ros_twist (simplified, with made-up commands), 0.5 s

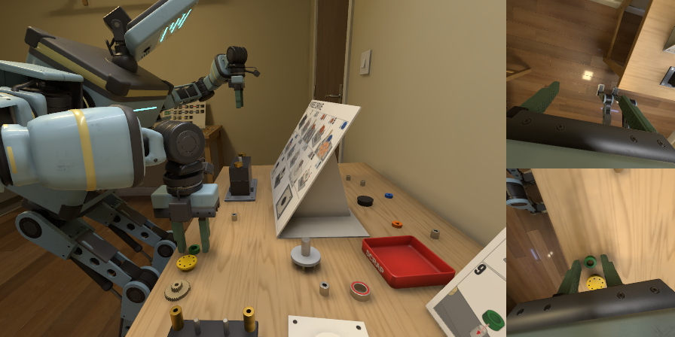R 419 -366 16, 0 0 -100, 100 0 0, 37. L 448 363 248, 0 0 -100, 0 -100 0, 110. Base. Camera 570 -757 297, -6 95 -30, 100 5 -5

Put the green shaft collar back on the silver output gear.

right_twist: {linear: {x: 0.000, y: 0.000, z: 0.000}, angular: {x: 0.00, y: 0.00, z: 0.00}}
right_gripper: {position: 0.029}
left_twist: {linear: {x: 0.000, y: 0.000, z: 0.000}, angular: {x: 0.00, y: 0.00, z: 0.00}}
left_gripper: {position: 0.110}
cmd_vel: {linear: {x: 0.000, y: 0.000}, angular: {z: 0.000}}
